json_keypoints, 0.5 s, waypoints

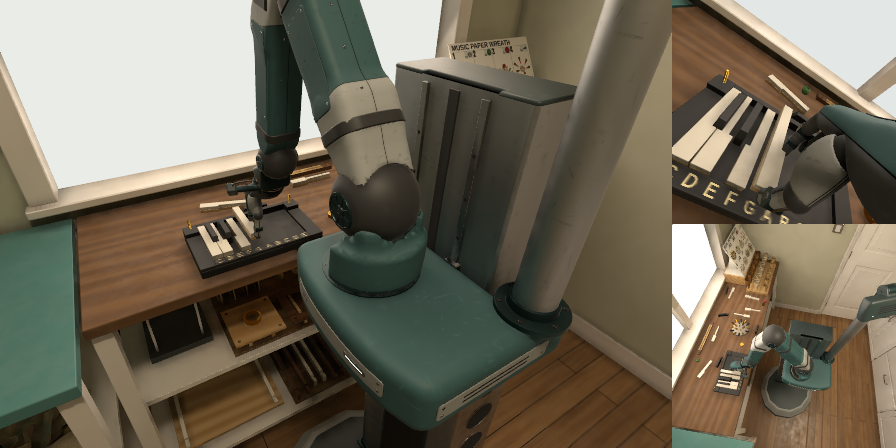R 98 -416 73, 14 0 -99, -15 -99 -2, 31, tips 15 15 125, 15 77 125, 7 45 63. Base. Camera 327 358 574, -43 -73 -54, -86 50 0
{"arm": {"points": [81.6, -415.4, 191.9, 102.2, -390.5, 73.5, 94.7, -441.2, 72.7], "thumb": [15.0, 14.7, 124.6], "index": [14.7, 77.2, 125.5], "middle": [6.6, 44.7, 62.5]}, "base": [0.0, 0.0, 0.000]}

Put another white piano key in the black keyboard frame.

{"arm": {"points": [81.9, -417.8, 163.5, 101.3, -401.3, 44.9, 96.0, -436.9, 44.5], "thumb": [16.1, 27.0, 122.5], "index": [16.9, 64.8, 123.6], "middle": [6.6, 44.8, 62.6]}, "base": [0.1, 0.0, 0.000]}
